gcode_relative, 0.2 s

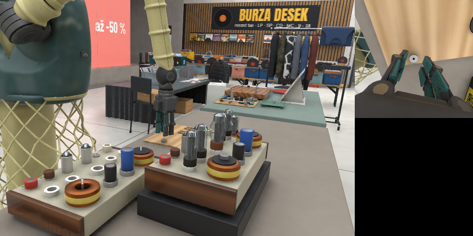R 602 -46 63, 0 0 -100, 83 -56 0, 39. Base. Camera 941 -1129 409, -25 94 -25, 96 27 4

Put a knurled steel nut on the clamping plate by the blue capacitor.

G91 G1 X0.5 Y-0.7 Z-4.4
